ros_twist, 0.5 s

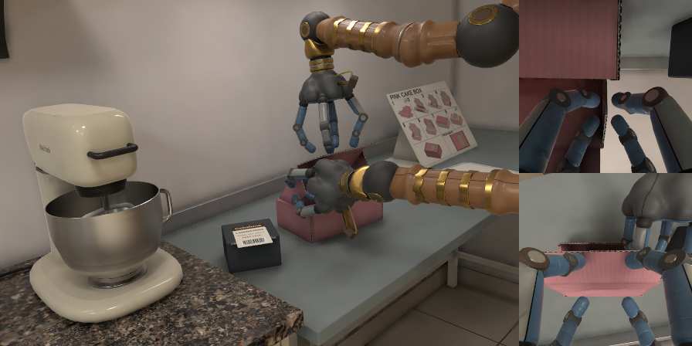R 654 66 1087, -14 3 -99, 84 54 -10, 84, tips 0 -52 178, 52 0 179, 0 52 179, -51 0 179. L 676 165 989, 95 -16 -28, -8 72 -69, 33, tips 0 26 179, 25 0 179, 0 -27 179, -26 0 178. Base. Camera -85 955 1351, 73 -63 -27, -67 -74 -8

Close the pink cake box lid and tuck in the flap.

right_twist: {linear: {x: -0.001, y: 0.000, z: 0.001}, angular: {x: 0.00, y: 0.00, z: 0.00}}
right_gripper: {position: 0.084}
right_thumb: {thumb_x: 0.000, thumb_y: 0.000, thumb_z: 0.002}
right_index: {index_x: 0.000, index_y: 0.000, index_z: 0.000}
right_middle: {middle_x: 0.000, middle_y: 0.000, middle_z: 0.000}
right_ring: {ring_x: 0.000, ring_y: 0.000, ring_z: 0.000}
left_twist: {linear: {x: -0.123, y: 0.053, z: 0.050}, angular: {x: 0.10, y: 0.23, z: -0.13}}
left_gripper: {position: 0.039}
left_thumb: {thumb_x: 0.000, thumb_y: 0.007, thumb_z: -0.001}
left_index: {index_x: 0.006, index_y: 0.000, index_z: 0.000}
left_middle: {middle_x: 0.000, middle_y: -0.004, middle_z: -0.001}
left_ring: {ring_x: -0.008, ring_y: 0.000, ring_z: 0.000}
cmd_vel: {linear: {x: 0.000, y: 0.000}, angular: {z: 0.000}}
